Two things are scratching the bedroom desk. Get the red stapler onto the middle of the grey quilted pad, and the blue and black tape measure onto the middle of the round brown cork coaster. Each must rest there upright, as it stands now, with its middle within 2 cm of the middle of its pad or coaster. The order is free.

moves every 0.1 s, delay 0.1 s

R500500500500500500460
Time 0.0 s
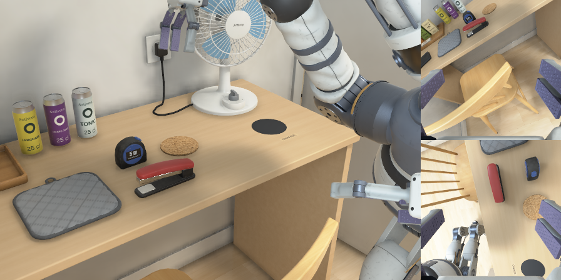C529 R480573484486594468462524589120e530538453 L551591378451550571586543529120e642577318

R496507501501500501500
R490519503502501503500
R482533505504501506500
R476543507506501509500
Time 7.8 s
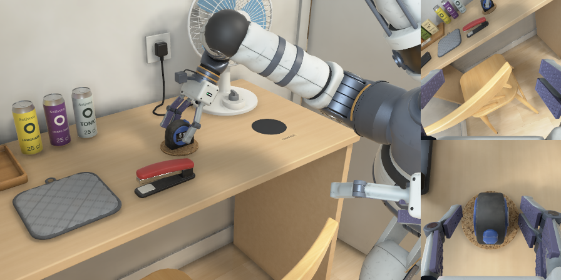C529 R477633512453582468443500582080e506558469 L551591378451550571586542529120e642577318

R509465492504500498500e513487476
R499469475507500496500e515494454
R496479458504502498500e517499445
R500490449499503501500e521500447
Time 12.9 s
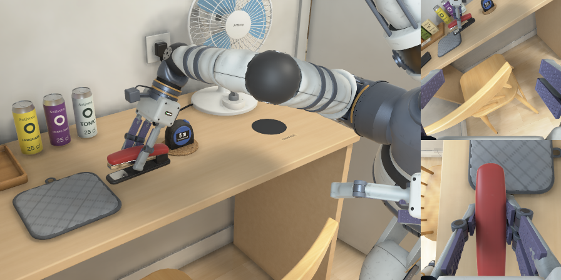C529 R455624461457585468441501581034e522566428 L551591378451550571586542529120e642577318

R449499483e481512514
R449500483
R451504484
R457505486
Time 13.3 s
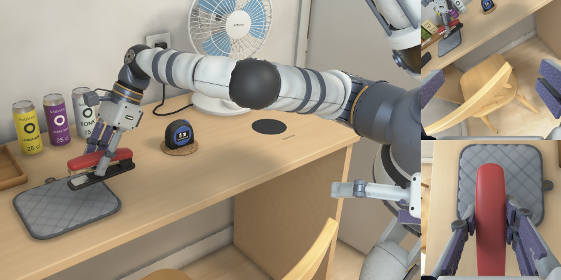C529 R435624455458585468441501581034e514571434 L551591378451550571586543529120e642577318

R465507489
R479505493
hold
hold
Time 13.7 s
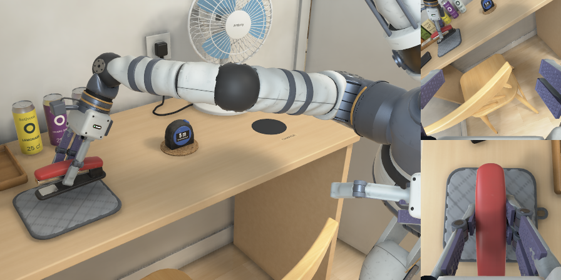C529 R422626450457585468441500581034e508575441 L551591378451551571586543529120e642577318

hold
hold
R495508499e496509502
R491516497
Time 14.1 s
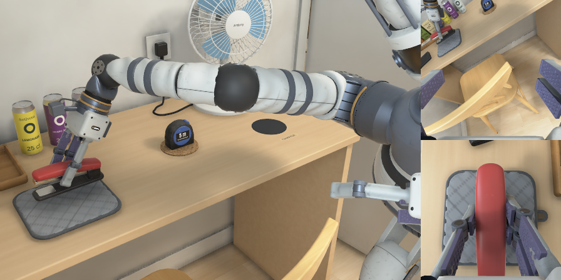C529 R421626450456584468441500581034e508575441 L551591378451550571586542529120e642577318

R491520498
R496515499
R500510500
R500507500500501500540
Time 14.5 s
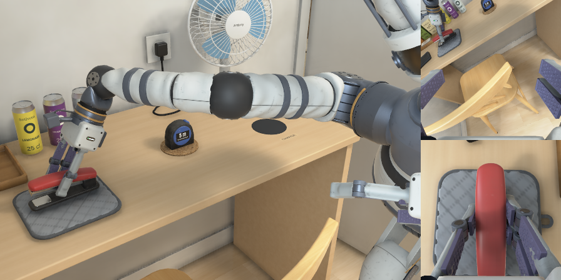C529 R419633449457584468441500581034e506580442 L551591378451551571586542529120e642577318

R500503500500500500540
R500501500500500500540
R500500500500500500540
R500500500500500500533
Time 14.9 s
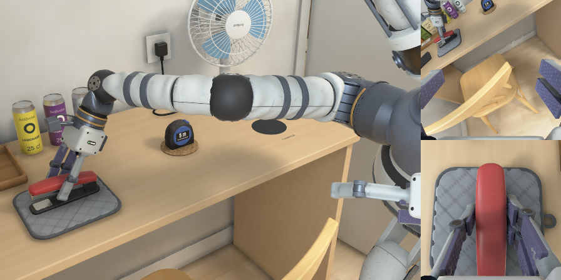C529 R419634449456584468441500581047e506581442 L551591378451550571586542529120e642577318

hold
hold
hold
hold
